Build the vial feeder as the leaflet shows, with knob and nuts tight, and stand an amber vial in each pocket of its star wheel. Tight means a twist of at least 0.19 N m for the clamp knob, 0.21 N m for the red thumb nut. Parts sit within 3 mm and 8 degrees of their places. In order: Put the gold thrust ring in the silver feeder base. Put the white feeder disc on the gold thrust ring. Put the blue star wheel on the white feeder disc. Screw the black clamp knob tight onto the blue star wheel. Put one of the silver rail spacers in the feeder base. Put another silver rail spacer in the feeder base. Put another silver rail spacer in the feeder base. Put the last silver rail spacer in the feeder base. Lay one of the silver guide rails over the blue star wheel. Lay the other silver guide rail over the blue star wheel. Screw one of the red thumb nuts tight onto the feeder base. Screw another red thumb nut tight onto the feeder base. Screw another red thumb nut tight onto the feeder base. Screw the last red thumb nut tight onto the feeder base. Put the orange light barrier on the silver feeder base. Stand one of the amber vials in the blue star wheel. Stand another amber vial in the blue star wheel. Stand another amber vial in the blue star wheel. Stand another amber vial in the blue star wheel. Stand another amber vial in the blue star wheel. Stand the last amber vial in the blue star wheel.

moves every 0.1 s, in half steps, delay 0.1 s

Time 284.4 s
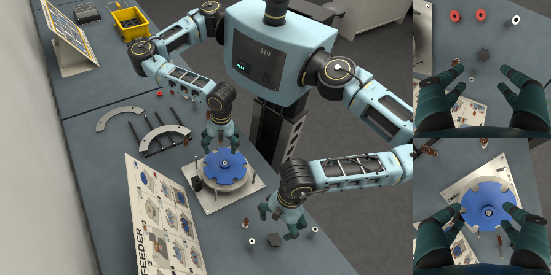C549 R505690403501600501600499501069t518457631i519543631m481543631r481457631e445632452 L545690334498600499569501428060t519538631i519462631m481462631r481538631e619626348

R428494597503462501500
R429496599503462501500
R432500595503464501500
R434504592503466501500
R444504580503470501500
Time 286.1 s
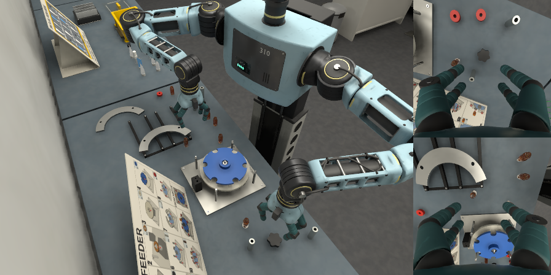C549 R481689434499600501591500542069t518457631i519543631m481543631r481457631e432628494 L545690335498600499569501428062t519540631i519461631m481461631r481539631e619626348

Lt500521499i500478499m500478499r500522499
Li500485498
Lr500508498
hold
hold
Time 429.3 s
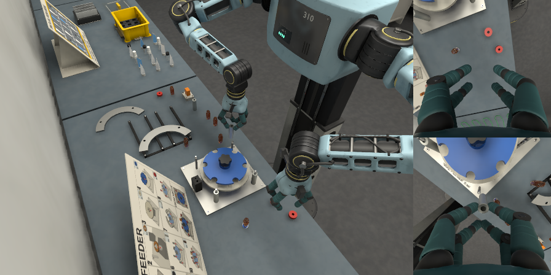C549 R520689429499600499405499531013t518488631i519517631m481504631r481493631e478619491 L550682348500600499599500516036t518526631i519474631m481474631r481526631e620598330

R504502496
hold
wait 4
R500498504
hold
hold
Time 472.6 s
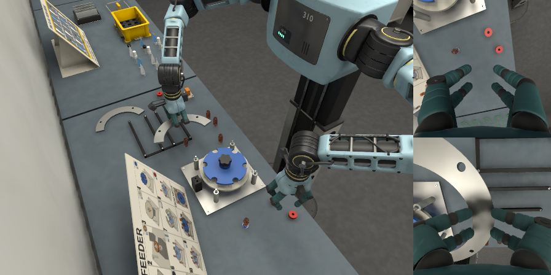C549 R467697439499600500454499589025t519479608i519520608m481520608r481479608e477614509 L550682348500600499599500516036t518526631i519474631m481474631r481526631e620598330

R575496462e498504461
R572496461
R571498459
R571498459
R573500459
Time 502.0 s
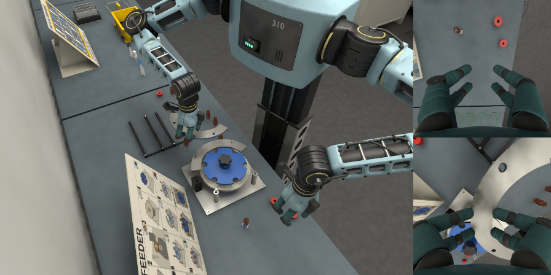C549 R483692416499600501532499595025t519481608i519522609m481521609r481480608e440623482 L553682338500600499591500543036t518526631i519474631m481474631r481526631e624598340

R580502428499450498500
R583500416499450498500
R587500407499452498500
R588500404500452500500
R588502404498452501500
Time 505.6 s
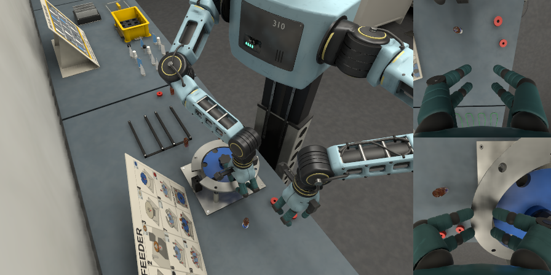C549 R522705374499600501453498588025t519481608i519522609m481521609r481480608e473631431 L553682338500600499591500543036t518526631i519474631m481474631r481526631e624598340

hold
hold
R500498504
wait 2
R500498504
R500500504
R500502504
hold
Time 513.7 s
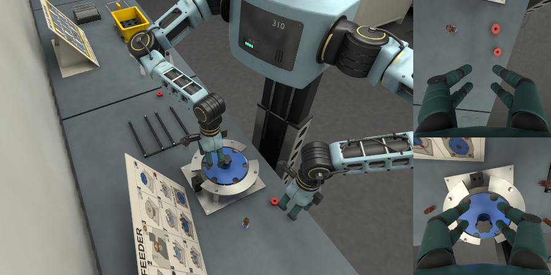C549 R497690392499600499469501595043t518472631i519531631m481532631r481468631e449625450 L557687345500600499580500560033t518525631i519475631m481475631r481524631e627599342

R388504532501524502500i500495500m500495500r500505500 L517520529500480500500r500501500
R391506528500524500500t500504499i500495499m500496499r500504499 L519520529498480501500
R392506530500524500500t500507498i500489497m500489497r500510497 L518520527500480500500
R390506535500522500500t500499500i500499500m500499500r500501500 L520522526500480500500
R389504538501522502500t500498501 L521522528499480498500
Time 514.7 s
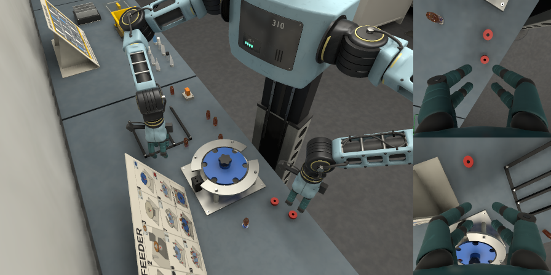C549 R454693402499600500500500600033t518475631i519525631m481525631r481475631e439619476 L564696355501600499560500580033t518525631i519475631m481475631r481525631e630601344

R404536461501522502500 L507546510500488500500
R407540457499520503500 L504552507500490500500
R418546463499518503500 L504552507500492500500e472522485
R435554470499514503500 L503550505500492500500e478526488
R459558480498510501500 L503544505
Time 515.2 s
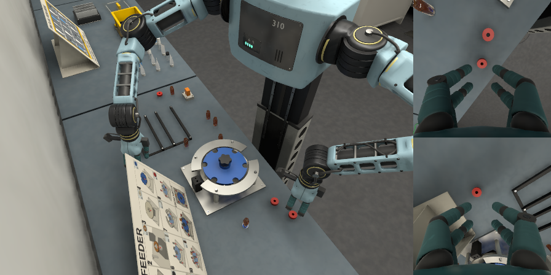C549 R437700396500600501513499599034t518475631i519525631m481525631r481475631e441621469 L565705357501600499554500584034t518525631i519475631m481475631r481525631e625603341

R478558488 L502536504498496501500
R493550495 L501528502
R501540497 L499520503500498500500
R503524501 L498512501500498500500
hold
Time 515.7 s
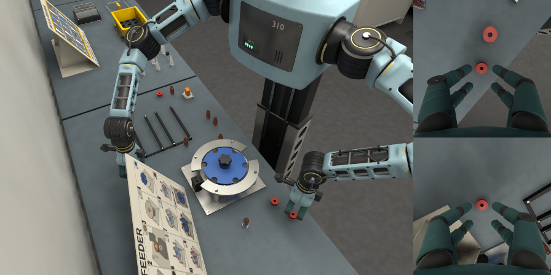C549 R432711393500600500517500599034t518475631i519525631m481525631r481475631e444626463 L565713357501600499552500586034t518525631i519475631m481475631r481525631e622607340

L501502502
R501502502
R501500502
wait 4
R501502502 L501502502
R499506503 L501508502
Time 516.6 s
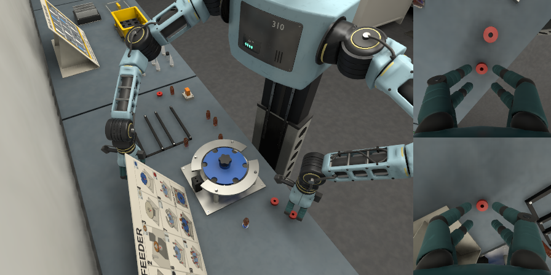C549 R432713393499600500517500599034t518475631i519525631m481525631r481475631e444627463 L565713357501600499551500586034t518525631i519475631m481475631r481525631e622608339

R500512504 L500512500
R500514504 L500514500
R499516503 L500516500
R499516503 L501516502
R501516502 L501514502
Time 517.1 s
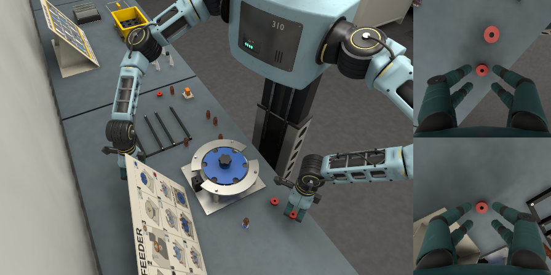C549 R432715393500600500517500599034t518475631i519525631m481525631r481475631e445628462 L565715357501600499551500586034t518525631i519475631m481475631r481525631e620609339

R501514502 L500514504
R500514504 L502514504
R500514504 L502514504
R500516504 L501514502
R501514502 L501512502
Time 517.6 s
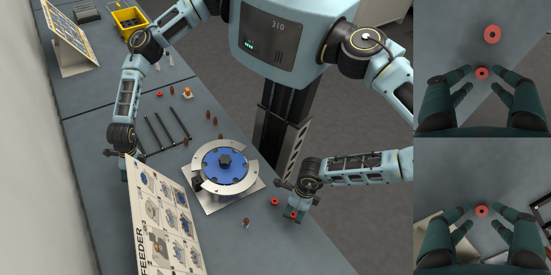C549 R432718393500600500517500599034t518475631i519525631m481525631r481475631e446629461 L565719357501600499551500586034t518525631i519475631m481475631r481525631e619610338

R501514502 L501514502
R503514501 L501514502
R501514502 L501514502
R501512502 L501512502
R501508502 L499510503
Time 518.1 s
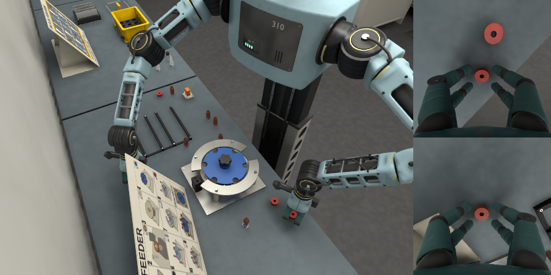C549 R432721393500600500517500599034t518475631i519525631m481525631r481475631e447630460 L565722357501600499551500586034t518525631i519475631m481475631r481525631e617612338

R501506502
L499504503
R499504503 L501504502
R501504502 L500504500
R501504502 L500504500
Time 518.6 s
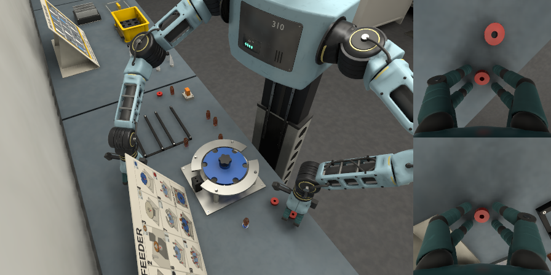C549 R432723393500600500517500599034t518475631i519525631m481525631r481475631e448631459 L565723357501600499551500586034t518525631i519475631m481475631r481525631e616612337

L501502502
hold
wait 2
L501500502
Rt500505500i500495500m500495500r500505500 Lt500495500i500505500m500505500r500496500
hold
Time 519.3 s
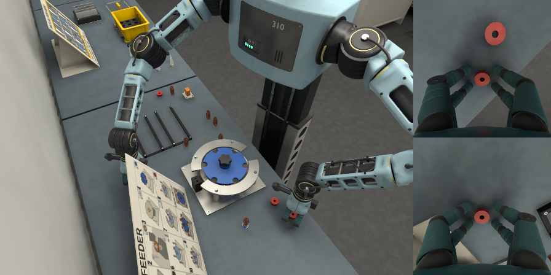C549 R432723393499600500517500599034t518475631i519525631m481525631r481475631e448631459 L565724357501600499551501586034t518525631i519475631m481475631r481525631e616613337

Rt500505500i500495500m500495500r500505500 Lr500496500
Rt500505500i500495500m500495500r500505500 Lt500495500i500505500m500505500r500496500
Rt500505500i500495500m500495500r500505500 Lt500495500i500505500m500505500r500496500
Rt500505500i500495500m500495500r500505500 Lt500495500r500496500
Rt500505500i500495500m500495500r500505500 Lt500495500i500505500m500505500r500496500
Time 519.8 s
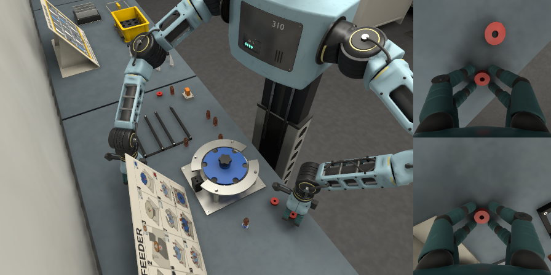C549 R432723393499600500517500599019t518483631i519518631m481518631r481482631e448631459 L565724357501600499551500586019t518517631i519482631m481482631r481519631e616613337

Rt500505500i500495500m500495500r500505500 Lt500495500i500505500m500504500r500496500
Rt500505500i500495500m500495500r500505500 Lt500495500m500504500r500496500
Rt500505500i500495500m500495500r500505500 Lt500495500i500504500m500505500r500496500
Rt500505500i500495500m500495500r500505500 Lt500495500i500504500r500496500
Rt500505500i500495500m500495500r500505500 Lt500495500i500504500m500505500r500496500
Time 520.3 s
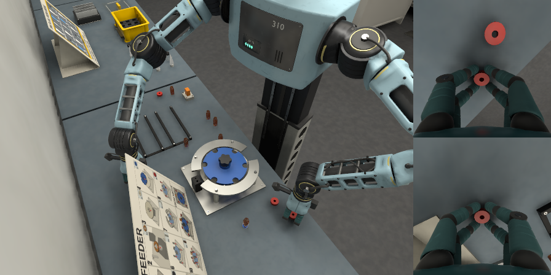C549 R432723393499600500517500599005t518490631i519512631m481511631r481489631e448631459 L565724357501600499551500586006t518510631i519487631m481488631r481514631e616613337

Rt500505500i500495500m500495500r500505500 Lt500495500i500504500m500505500r500501500
R498500501t500502500i500499500r500501500 Li500505500m500505500
Rt500503498i500495497m500494497r500505497 L500500500i500499500m500505500
Rt500506496i500490495m500490495r500510495 Lt500497498i500505498m500504498r500494499
Rt500508495i500487493m500487493r500514493 Lt500494496i500509495m500508495r500489496
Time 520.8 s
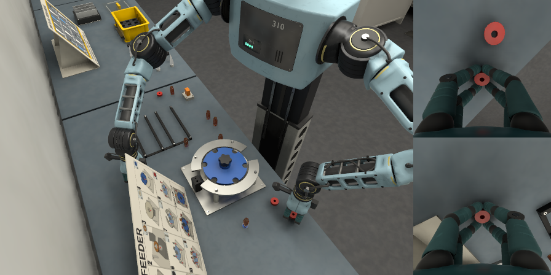C549 R432723393499600500517500599000t519494631i519509631m481508631r481492631e448631459 L565723357501600499551500586001t519507632i519490631m481493632r481514631e616613337

R501498502r500512494 Lt500492496i500513494m500511494r500486495
Ri500488495 Lt500491496i500513494m500511494r500488495
Li500511495
Lr500491496
Rr500509496
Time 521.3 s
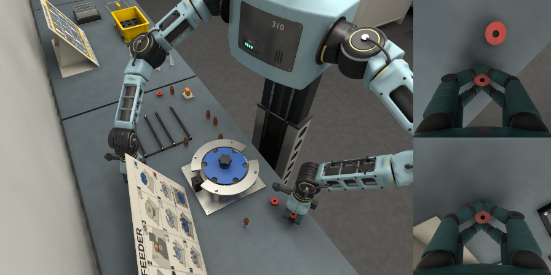C549 R431723393499600500517500599000t519496629i519507630m481502628r481496629e448631459 L565724356501600499551500586000t519503629i519496629m481497629r481506629e616613337

Lt499496498i500506497m500506497r500495498
Lt499497499i500504499m500504499r500497499
hold
hold
Li500505498m500505498
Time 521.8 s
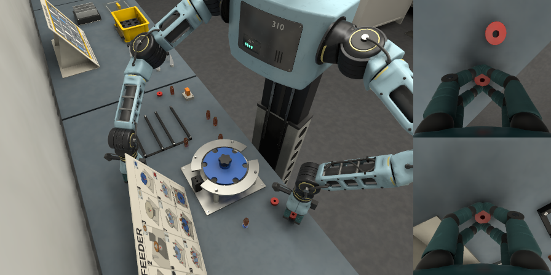C549 R431723393499600500517500599000t519496630i519507630m481502628r481496630e448631459 L565724356501600499551500586000t520502629i519496629m481497629r481506629e616613337

Rm500494497 Lr500496499
hold
L501498502r500495498
R501496502 L501496502t499496499
R501494502 L501494502
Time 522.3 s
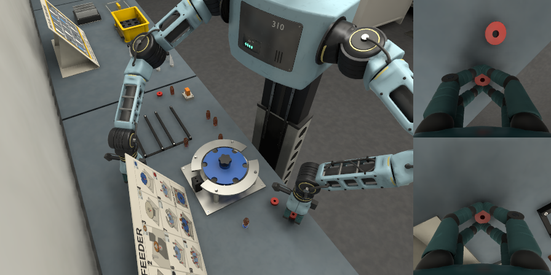C549 R431723393499600500517500599000t519496630i519507630m481502628r481495630e448631459 L565724356501600499551500586000t520502630i519496629m481497629r481506629e616613337

R501490502 L500490504
R501486502 L500486504t499496498i500506498m500506498r500495498
R501484502 L500484504
R501484502 L502484504
hold
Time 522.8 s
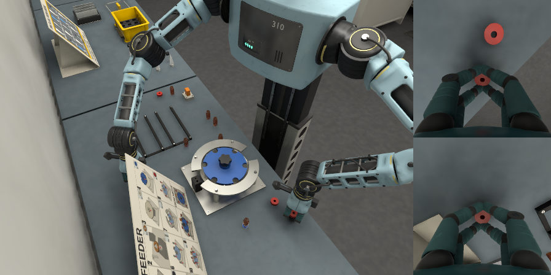C549 R431721392499600500517500599000t519496630i519507630m481502628r481495630e448630460 L565722357501600499551500586000t520502630i519495630m481498630r481505629e617612338

Lr500494498
Lm500505497
hold
Li500507497
hold
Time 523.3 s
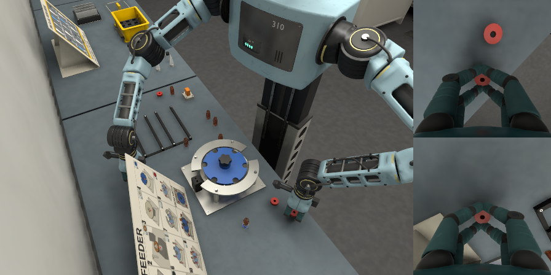C549 R431720392499600500517500599000t519496630i519507630m481502628r481495630e447630460 L565721357501600499551500586000t520502630i519496630m481498629r481505630e618611338

L498492501500498500500
L494478501500494500500
L487458502500490500500
L479436504500484500500
L470420506500478500500m500506497r500494497
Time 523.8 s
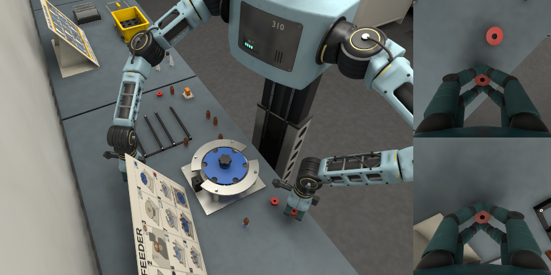C549 R431720392499600500517500599000t519496630i519507630m481502628r481495630e447630460 L564717357501600499548500588000t520502630i519496630m481498629r481505630e619610338

L460418509500470500500t499495498i500508496m500507497r500493497
L450428512500462500500t499494497i500510495m500508496r500492496
L438448515500458500500m500509496r500491496
R501498502 L431468519500454500500m500509495
L425478520500454500500r500490495
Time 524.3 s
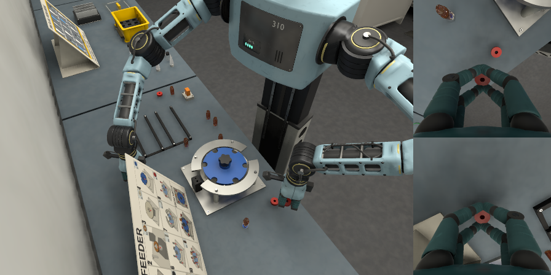C549 R432720392499600500517500599000t519496629i519507630m481502628r481495630e447630460 L555703358501600499528500596000t520501630i519495630m481499629r481505630e619608338

L423484521500452500500i500511494e424516473
L423482521498452501500
Rt499504499 L423482521498452501500
L423482521499452503500
L422482519501452502500
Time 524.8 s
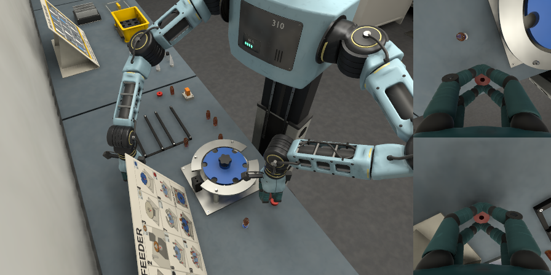C549 R431720392499600500517500599000t519498629i519505630m481502628r481495630e447629460 L540700362502600499495501600000t520501630i519495630m481499629r481505630e605611333

Rm500493497r500510495 L426482517501454502500
Rt499505498i500491495 L428482516500454500500
L429484518500454500500
L420486520498454501500m500508496e420514502
Rr500511495 L409490524498454501500e409516506
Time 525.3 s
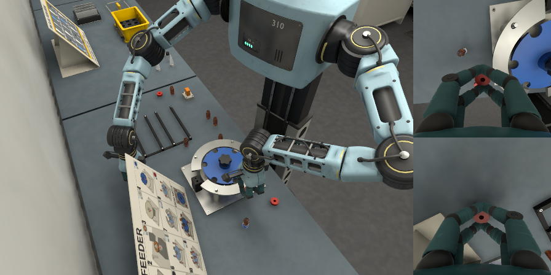C549 R431720392499600500517500599000t519498629i519505629m481502628r481495630e447629460 L525697365502600500464501593000t520501630i519495630m481500629r481506630e591615332

Ri500490496 L401494525499458503500e401518512
L399500526501462502500
L409508524501470502500
Rt499506497 L429516518501478502500
Ri500490495m500492497 L450522512499486503500
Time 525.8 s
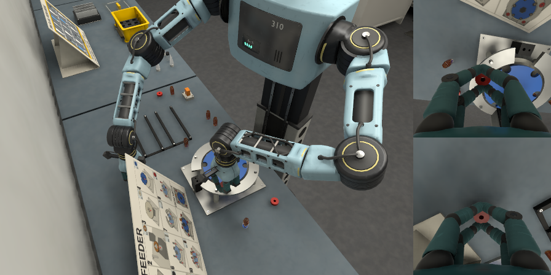C549 R431720392500600500517500599000t519497630i519505630m481502628r481495630e447630460 L506697369502600501441501581000t520502630i519495630m481500629r481506630e573619334

Rr500511494 L472524507499492503500
L486520503
Rm500492496 L496512500
Lt499495498i500510496m500506498r500491496
Lt499496499i500508497m500504499r500493497
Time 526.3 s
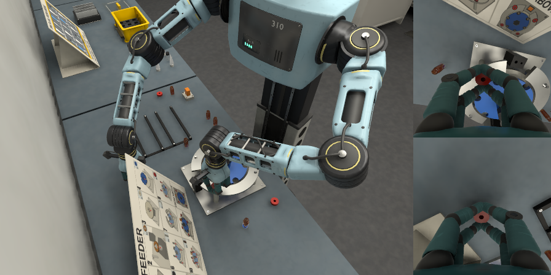C549 R431720392500600500517500599000t519498630i519505630m481502629r481495630e447630460 L501701370501600500437501578000t520502630i519494630m481500628r481506630e567622337

Lt499496498
Lm500504498
Lt499497498m500503498r500494497
Lt499496498i500509496m500504498r500493497
Lr500492497
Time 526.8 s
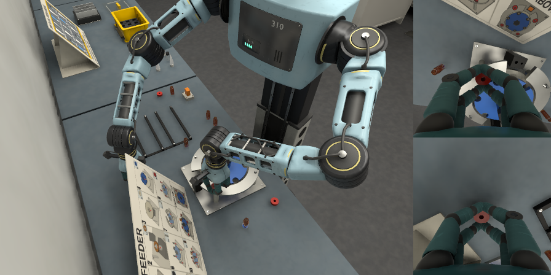C549 R431720392500600500517500599000t519498630i519506630m481502629r481495630e447630460 L501701370501600500437500578000t520502630i519494631m481500629r481506630e567622337

L503500501r500493497
L504502500
L504504500
L504504500
hold
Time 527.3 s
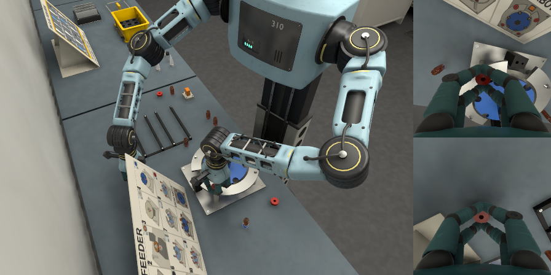C549 R431720392500600500517500599000t519498630i519506630m481502629r481495630e447630460 L501701370501600500437500578000t520503630i519494631m481500629r481506630e567622337

L503502501m500505497
hold
hold
hold
hold
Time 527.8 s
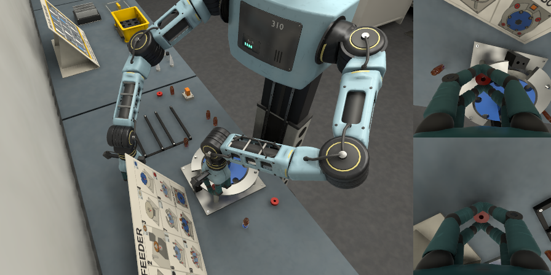C549 R431720392500600500517500599000t519498630i519506630m481502629r481495630e447630460 L501702370501600500437500578000t520503630i519494631m481500629r481506630e568622337

L505500502
L508500503
L508502503
hold
L504504503
